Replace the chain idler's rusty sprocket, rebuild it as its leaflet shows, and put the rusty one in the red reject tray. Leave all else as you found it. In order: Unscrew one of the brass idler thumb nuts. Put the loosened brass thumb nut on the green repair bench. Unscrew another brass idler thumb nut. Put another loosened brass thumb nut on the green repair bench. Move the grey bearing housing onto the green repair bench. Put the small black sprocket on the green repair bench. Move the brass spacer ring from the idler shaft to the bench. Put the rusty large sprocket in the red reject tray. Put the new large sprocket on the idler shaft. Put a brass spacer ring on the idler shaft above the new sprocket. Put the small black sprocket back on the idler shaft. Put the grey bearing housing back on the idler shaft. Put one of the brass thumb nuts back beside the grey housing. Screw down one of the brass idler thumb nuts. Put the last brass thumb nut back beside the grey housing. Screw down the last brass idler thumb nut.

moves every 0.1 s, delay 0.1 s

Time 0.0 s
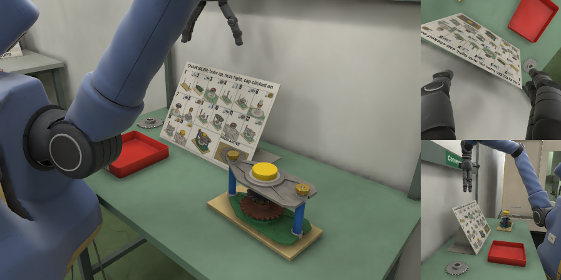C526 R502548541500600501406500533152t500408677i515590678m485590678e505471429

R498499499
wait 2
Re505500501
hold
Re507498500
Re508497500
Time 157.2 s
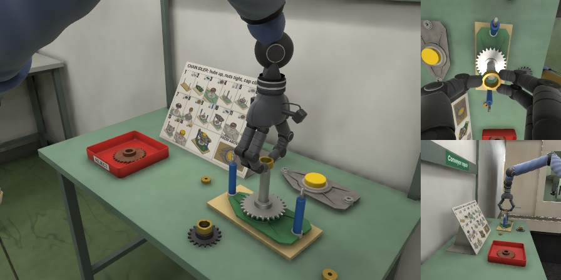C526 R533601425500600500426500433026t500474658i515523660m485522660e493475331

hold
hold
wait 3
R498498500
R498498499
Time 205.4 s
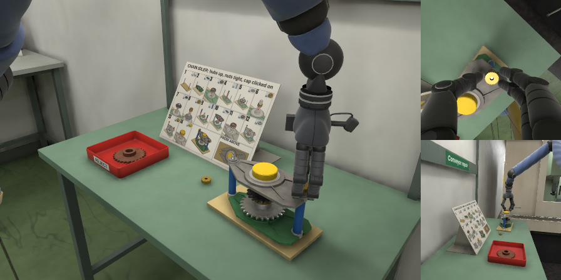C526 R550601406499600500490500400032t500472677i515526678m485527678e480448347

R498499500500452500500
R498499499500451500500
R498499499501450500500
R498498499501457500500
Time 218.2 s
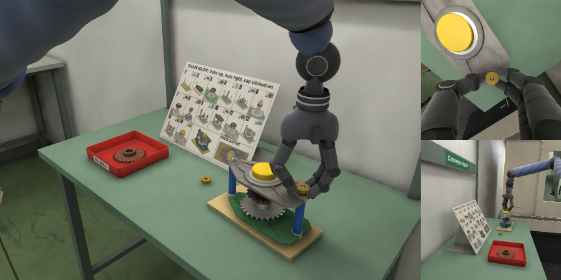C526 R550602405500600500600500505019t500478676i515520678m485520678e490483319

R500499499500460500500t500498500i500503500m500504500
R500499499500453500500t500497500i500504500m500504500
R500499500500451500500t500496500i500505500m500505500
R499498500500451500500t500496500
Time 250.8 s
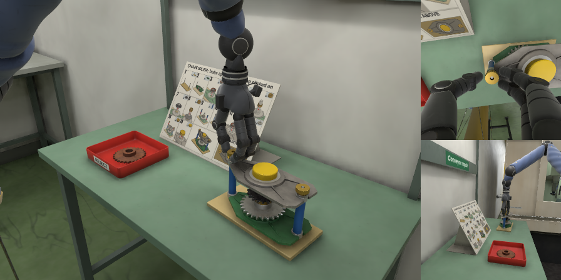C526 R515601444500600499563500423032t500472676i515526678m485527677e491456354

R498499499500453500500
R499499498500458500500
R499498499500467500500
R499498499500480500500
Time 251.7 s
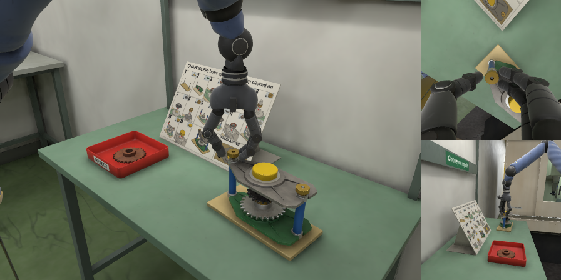C526 R515601444500600499599500490032t500472676i515526678m485527677e488451358

R498498500500502500500t500511500i500489500m500489500
R498498500500508500500t500511500i500490500m500489500
R498499500500515500500t500503498i500498498m500499499
R498499500500527500500t500510495i500492496m500493497
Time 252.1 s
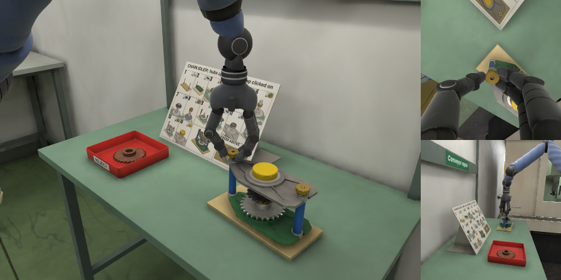C526 R515601444500600499598500481020t500478678i515521679m485521679e488451358

R499499500500539500500t500517491i500486494m500487494
R499498500500546500500t500518492i500485494m500486494
R500498500500548499500t500519492i500483494m500485494
R500498500500549499500m500485495
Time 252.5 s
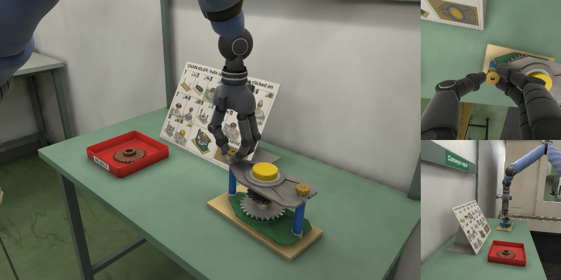C526 R515601444499600500571500429018t500480676i515520677m485520677e490454355

R500498500500549500500
R500498500500549500500
R500498499500548500500
R500498499500549500500
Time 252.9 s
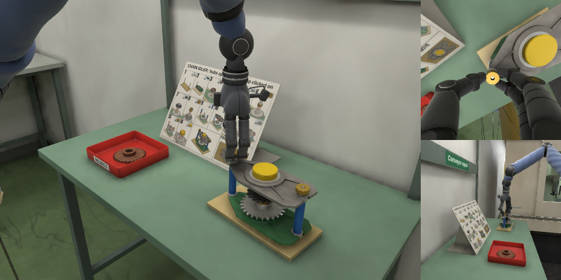C526 R515601445499600500505500400017t500480676i515520677m485520677e493459353

R500498499500549500500
R500498498500548499500
R500498498500549499500
R500498498500549500500
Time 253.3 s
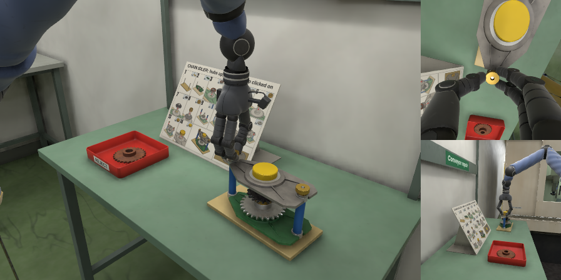C526 R515601445500600501437501423017t500480676i515520677m485519677e495463350

R500498498500549500500
R500498498500549500500
R499498498500548500500
R499498498500549500500
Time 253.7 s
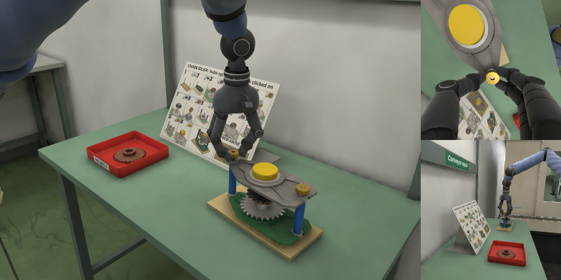C526 R516601444500600501401500485017t500480676i515520677m485520677e496467347

R498498498500549500500
R498498498500548500500
R498498498499549500500
R498498498500549500500
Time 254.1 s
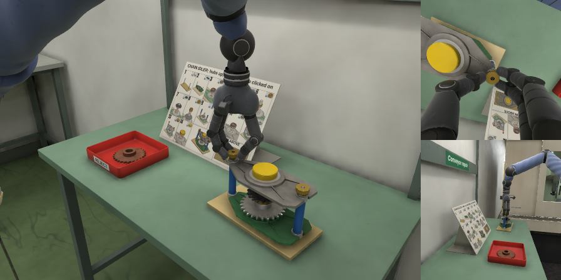C526 R516601444500600501417500556017t500480676i515520677m485520677e498470344

R497498498500548500500
R497498498500547500500
R497498499500546500500
R497498499500546500500
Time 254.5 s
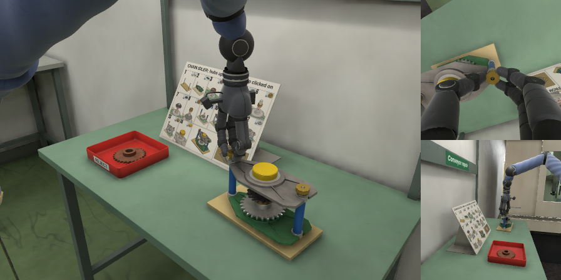C526 R516601444501600500474500597017t500480676i515520678m485520677e499474343

R497498499500547500500
R497498500500547500500
R498497500500547500500
R498498500500546501500
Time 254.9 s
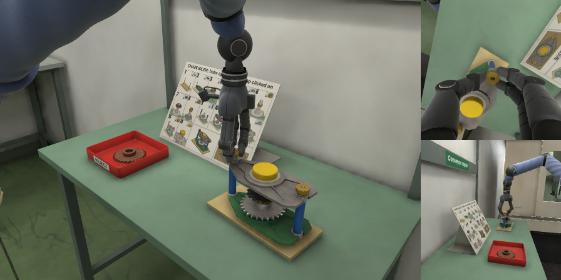C526 R515601444501600500544500590017t500480676i515520678m485520677e500477342

R498498500500546501500
R498498500500539500500
R499498500500531500500
R499498500500519500500
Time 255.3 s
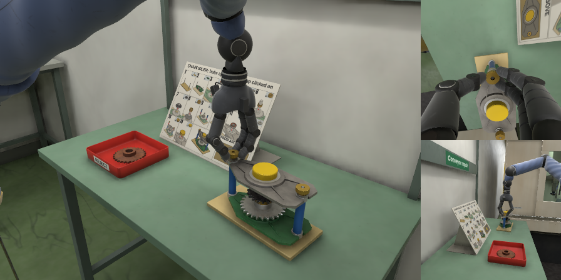C526 R515601444500600500588500547017t500480676i515520678m485520677e502480341

hold
hold
R500498500500497500500t500516493i500486495m500488495
R500498500500493500500t500507497i500494498m500495498
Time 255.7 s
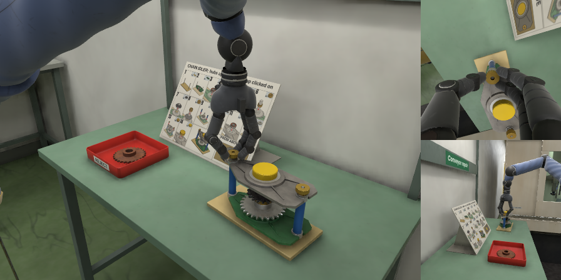C526 R515601444500600500593500538017t500480676i515520678m485519677e502481341

R500498500500482500500t500499500i500501500m500501500
R500498499500471500500t500499500i500502500m500502500
R500498499500462500500t500498500i500503500m500504500e500498502
R499498499500456500500t500497500i500504500m500505500
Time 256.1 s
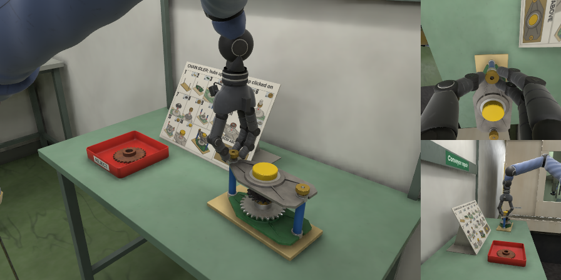C526 R515601444500600500575500566022t500477676i515522678m485521677e502479341

R499499500500454500500t500495500i500504500m500505500
R499499500500453499500m500504501
R499499500500453499500
R499498499500453500500
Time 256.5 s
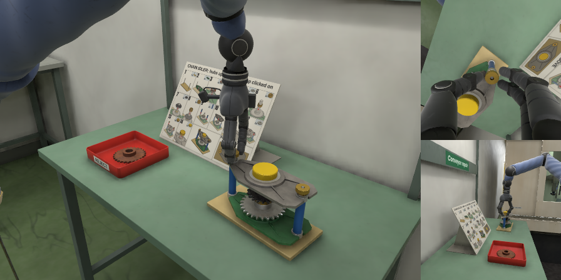C526 R515601444501600500516500599031t500472676i515526678m485526678e501477342

R500499500500453500500
R500499500500454500500
R500499500500454500500
R500498500500454500500
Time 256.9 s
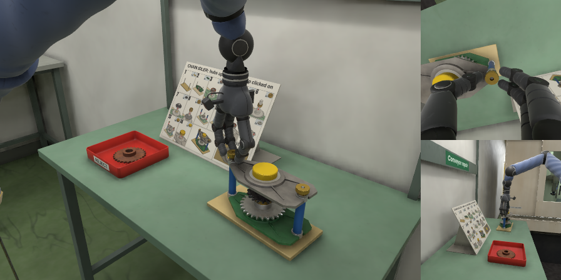C526 R515601444500600500448500585032t500472676i515527678m485527678e499473344

R499498500500453500500
R499499501500453500500
R499499501500453500500
R499499501500453500500
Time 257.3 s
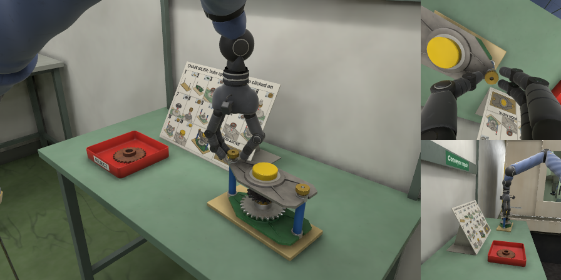C526 R515601444500600500405500530032t500472676i515527678m485527678e498470346

R499498500501454500500
R499498500501453500500
R498498500500452500500
R498499500500452500500
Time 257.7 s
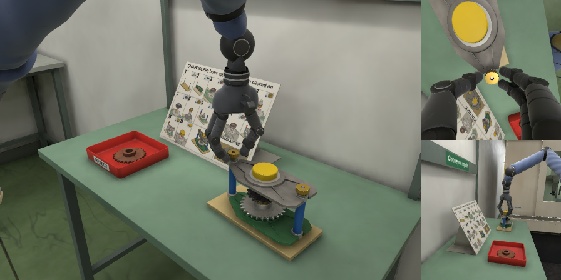C526 R515601444500600500408500461032t500472676i515527678m485527678e496466348

R498499500500452500500
R498499499500453500500
R499498500501453500500
R499498500501452500500
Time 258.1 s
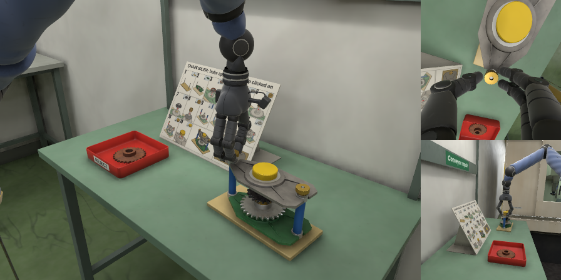C526 R515602444499600500458500409032t500472676i515527678m485527678e494462351

R498498499500452500500e498496505
R498499500500451500500
R498499500500451500500
R498498499500451500500
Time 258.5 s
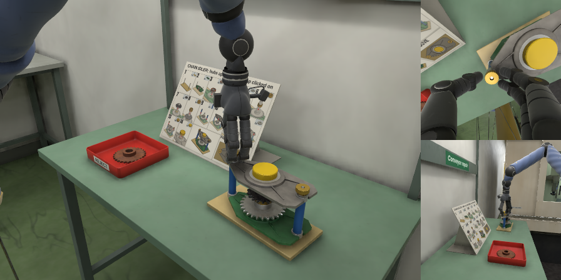C526 R515602444499600500529500404032t500472676i515527678m485527678e493459353

R498498499501452500500
R499498499501452500500
R499498499500451500500
R499498498500457500500
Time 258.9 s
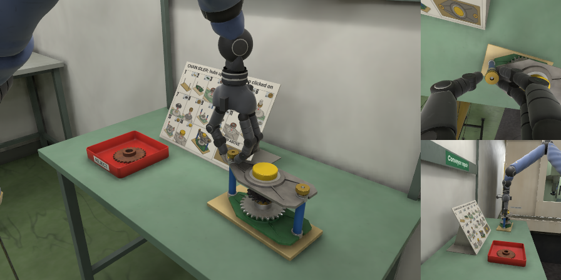C526 R515601444500600500586500449032t500472676i515527678m485527678e490454355

R499499499500466500500
R499499499500479500500
hold
R499498499501499500500
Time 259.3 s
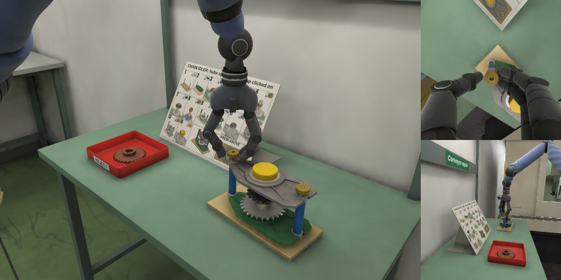C526 R515601444500600499599500490032t500472676i515527678m485527678e488451358

hold
R498498499500500500500i500499500m500499500
R498499500500501500500t500508500i500491500m500490500
R498499500500503500500t500511500i500488500m500488500
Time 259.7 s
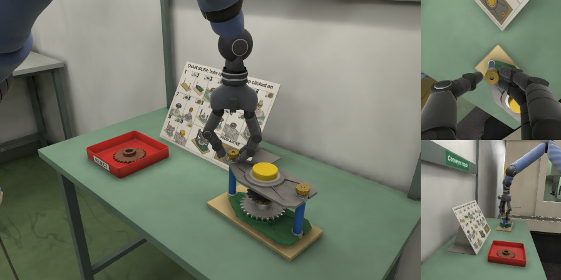C526 R515601444500600500599500490031t500472676i515526678m485526678e488451357

R498498499500508500500t500511501i500494500m500494500
R498498499500515500500t500499500i500499499m500499499
R498499500500526500500t500507496i500493496m500492496
R499499500500539500500t500515492i500486494m500485494
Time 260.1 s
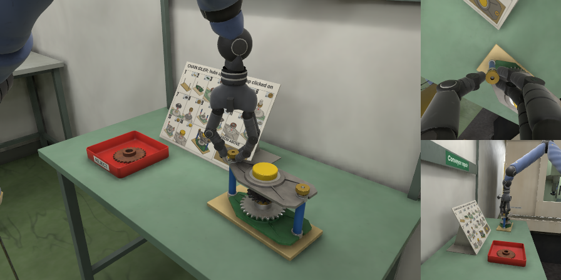C526 R515601444500600500596500473021t500478677i515522679m485521679e488452357

R499499501500547500500t500519491i500482493m500482493
R499498501500549500500
R500498501500549500500t500518492
R500498501500548500500
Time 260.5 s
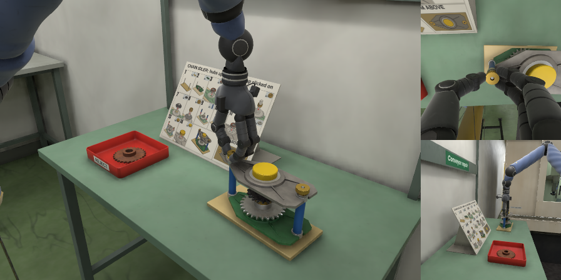C526 R515602445499600500557500418018t500480676i515520677m485519678e491456354

R500498500500549500500
R500498500500549500500
R500498500500548500500
R500498500500548499500
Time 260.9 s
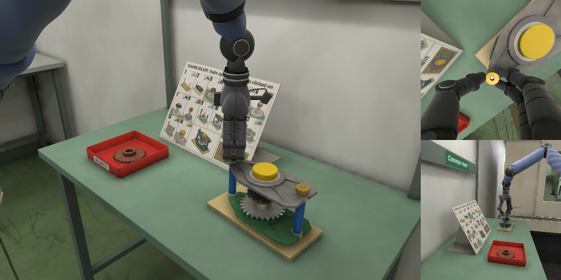C526 R515602445499600500487500401017t500480676i515520677m485519678e493460351

R500498499500549499500
R500498499500549500500
R500498499500549500500
R500498498500549500500
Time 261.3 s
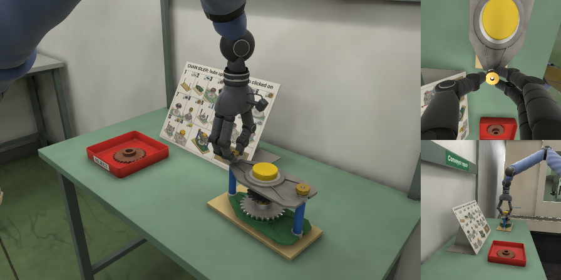C526 R516602445500600501423500436017t500480676i515520677m485519678e495464349

R500497498500548500500
R499497498500548500500
R499498498499549500500
R499498498500549500500
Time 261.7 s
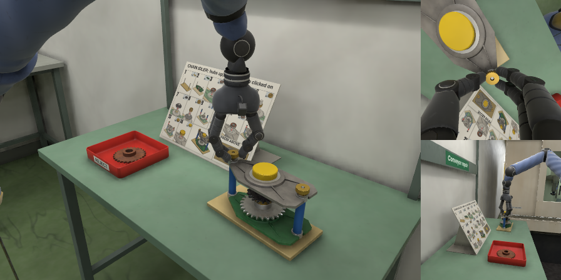C526 R516602444500600501400500504017t500479676i515520677m485519678e497468346

R499498498500549500500
R498498498500548500500
R498497499499547500500
R498497499499546500500
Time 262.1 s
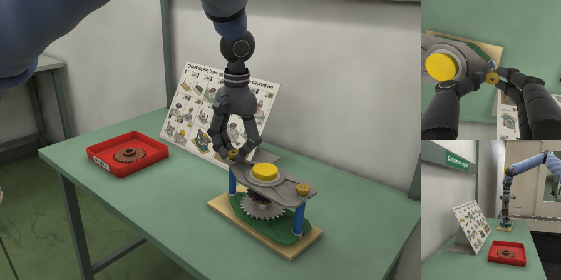C526 R516602444500600501428500570017t500480676i515520677m485519678e498472344

R497497499500546500500
R497497499500546499500
R497498499500547500500
R497498499500546500500
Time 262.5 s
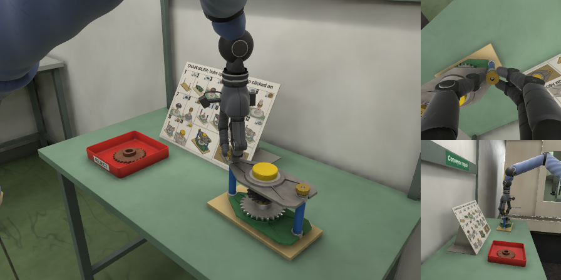C526 R515602444501600500490500599017t500480676i515519677m485520678e500475343

R497498500500547500500
R497498500500547500500
R497498500500546500500
R498498500500545500500
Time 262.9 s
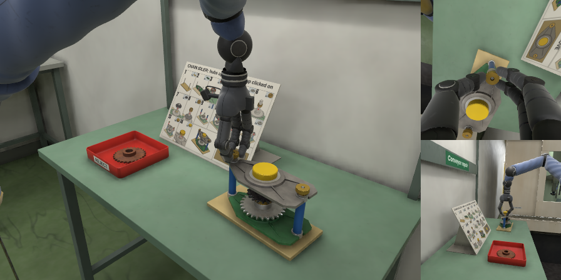C526 R515602444501600500557500582017t500480675i515519677m485520678e501478342

R498498500500540500500
R498498500500532500500
R498498499500520500500
R498498499500508501500
